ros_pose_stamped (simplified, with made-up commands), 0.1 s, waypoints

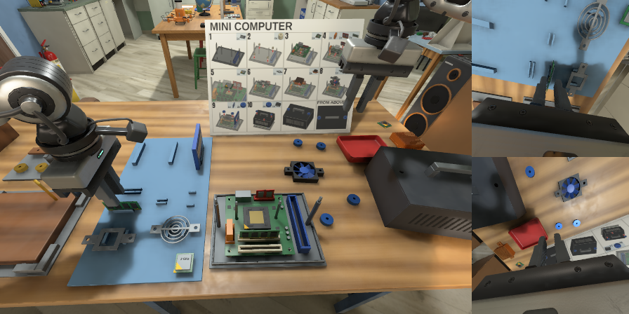R 480 -300 147, 0 0 -100, 27 96 0, 17. L 361 199 55, 0 0 -100, -100 6 0, 16. Base. Head -6 45. Camera 121 -8 370, 71 -7 -70, -10 -100 0
right_pose: {position: {x: 0.4800, y: -0.3000, z: 0.1474}, orientation: {x: 0.136, y: 0.991, z: 0.001, w: 0.000}}
right_gripper: {position: 0.0168}
left_pose: {position: {x: 0.3609, y: 0.1990, z: 0.0549}, orientation: {x: -0.685, y: 0.729, z: 0.000, w: 0.001}}
left_gripper: {position: 0.0157}
base: {forward: 0.0000, left: 0.0000, turn_left: 0.000}
head: {pan: -0.098, tilt: 0.778}

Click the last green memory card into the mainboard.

right_pose: {position: {x: 0.4798, y: -0.3001, z: 0.1475}, orientation: {x: 0.134, y: 0.991, z: 0.000, w: -0.001}}
left_pose: {position: {x: 0.3613, y: 0.2029, z: 0.0460}, orientation: {x: -0.685, y: 0.729, z: 0.000, w: 0.001}}
head: {pan: -0.102, tilt: 0.778}
